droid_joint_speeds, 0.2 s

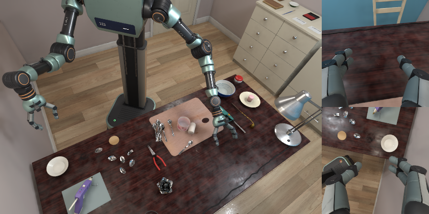R joints 47 -2 65 16 -101 36, 671 -146 1005, 17 30 -94, 87 -50 0, 62, tips 0 -40 146, 12 39 146, -12 39 146. L joints -17 52 61 150 10 5, 411 755 822, 66 53 -53, 59 -80 -7, 104, tips 0 61 146, 12 -60 147, -12 -60 147. Torso joints 783. Camera 1046 450 1830, -60 -10 -80, -25 97 7

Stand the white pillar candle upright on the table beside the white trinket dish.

[0.00, 0.00, 0.00, 0.00, 0.00, 0.00, 0.51, 0.000, 0.000, 0.000, 0.000, 0.000, 0.000, 0.000, 0.000, 0.000, -0.17, 0.15, 0.03, 0.10, -0.43, -0.47, 0.16, 0.000, 0.000, 0.000, 0.000, 0.000, 0.000, 0.000, 0.000, 0.000, 0.000]
